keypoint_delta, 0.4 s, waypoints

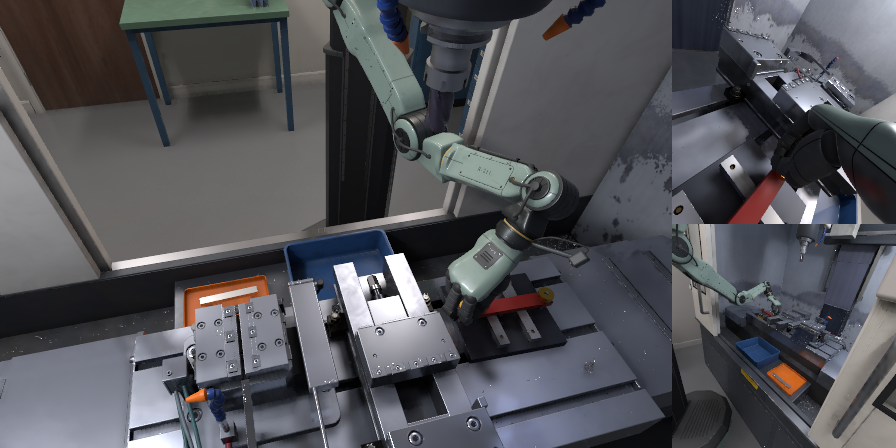R 264 712 447, 0 100 -1, -86 0 -50, 0, tips 29 51 145, 30 65 148, 9 70 149, -14 52 67. Base. Camera 1730, 1 73 69, 100 -2 0

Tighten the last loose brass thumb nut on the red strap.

R505498504499500501499500501t494512496i499492498m499488496r501499503 B500500500
